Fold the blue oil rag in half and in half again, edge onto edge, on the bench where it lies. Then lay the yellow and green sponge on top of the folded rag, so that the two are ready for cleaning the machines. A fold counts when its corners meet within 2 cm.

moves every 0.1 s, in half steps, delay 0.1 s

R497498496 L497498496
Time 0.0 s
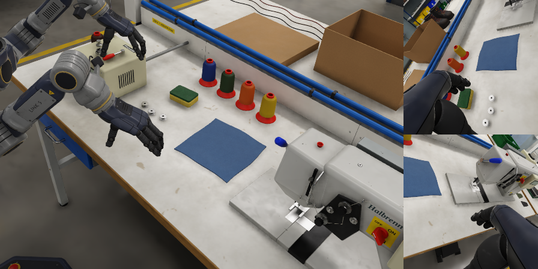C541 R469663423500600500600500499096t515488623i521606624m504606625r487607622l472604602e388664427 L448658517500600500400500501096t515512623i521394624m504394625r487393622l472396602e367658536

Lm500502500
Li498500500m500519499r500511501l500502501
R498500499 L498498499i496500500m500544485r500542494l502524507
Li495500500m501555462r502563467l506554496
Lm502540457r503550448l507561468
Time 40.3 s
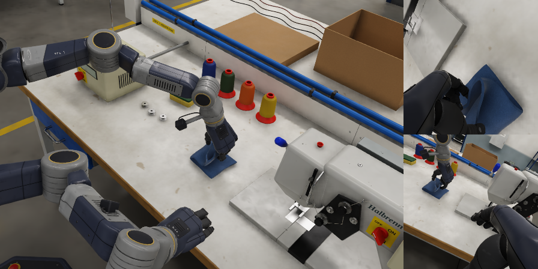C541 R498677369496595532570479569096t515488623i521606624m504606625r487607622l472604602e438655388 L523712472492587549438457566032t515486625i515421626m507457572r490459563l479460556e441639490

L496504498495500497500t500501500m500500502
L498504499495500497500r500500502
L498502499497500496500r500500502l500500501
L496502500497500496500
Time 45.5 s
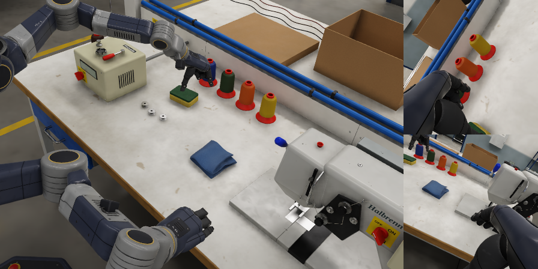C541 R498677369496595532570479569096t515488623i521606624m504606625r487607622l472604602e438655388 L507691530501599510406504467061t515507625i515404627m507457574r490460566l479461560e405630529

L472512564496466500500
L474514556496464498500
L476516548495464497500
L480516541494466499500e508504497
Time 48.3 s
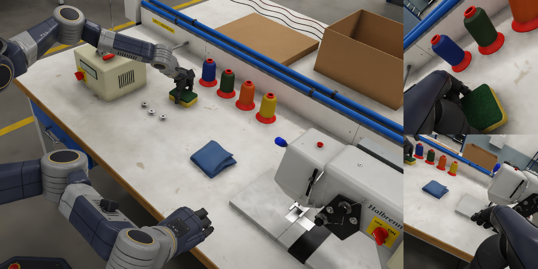C541 R498677369496595532570479569096t515488623i521606624m504606625r487607622l472604602e438655388 L497718552500600500443500418049t515498626i515411628m506457573r490460565l479461559e405642530

Lt500492499i500500497
L498498499t500495500i500507499
Lt500495500i500506500
Lt500495500i500507500
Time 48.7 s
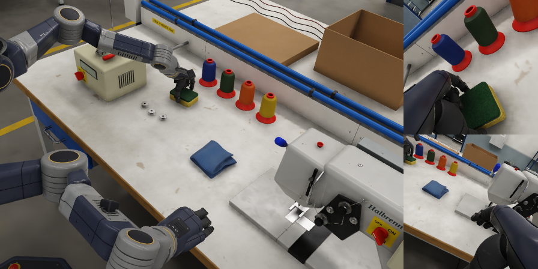C541 R498677369496595532570479569096t515488623i521606624m504606625r487607622l472604602e438655388 L497718552500600500444500417041t515491624i515414625m506456574r490460566l479461559e406642530

Li500506500
hold
Lm500500499r500500499
Lt500491500i500509500m500500497r500500497l500500498
Lt501488499i501512499
L496492498t501488499i501512499m500500497r500500497l501500497
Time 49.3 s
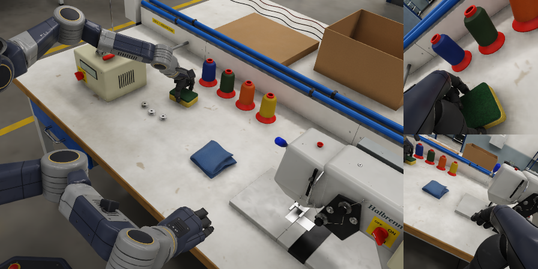C541 R498677369496595532570479569096t515488623i521606624m504606625r487607622l472604602e438655388 L497718552500600500444500417036t515488624i515418625m506456573r490460565l479461559e406642529

L496486498t501488499i501512499m500500497r500500497
L499474497t500492499i500508499m500500497r500500497l501499498
L499462497t500494500i500506500m500500497r500500497l500500498
L498464499t500495500i500504500m500500497l500500498
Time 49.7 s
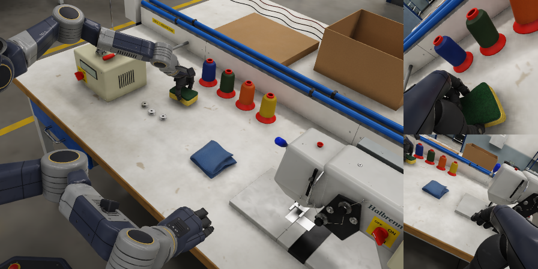C541 R498677369496595532570479569096t515488623i521606624m504606625r487607622l472604602e438655388 L497716552500600500444500417027t515482624i516425625m506456569r490460561l479460556e405641530

L496480498t500496500i500503500r500499499l500499499
Lt500496500m500500501l500499500
Lt500496500m500500502r500499502l500500501
Lt500497500i500503500m500500503l500501502
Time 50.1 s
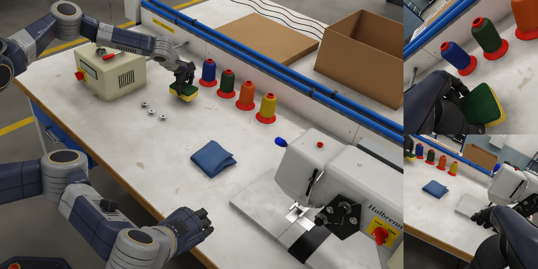C541 R498677369496595532570479569096t515488623i521606624m504606625r487607622l472604602e438655388 L496711552500600500444500417029t515483625i515423626m506456567r490459560l479460554e404639530

L500490496m500500503r500500503l500501503
L501474489m500500503
L504464479500502500500r500501502e504478496
L505464471500504500500t500496499m500500502l501500501
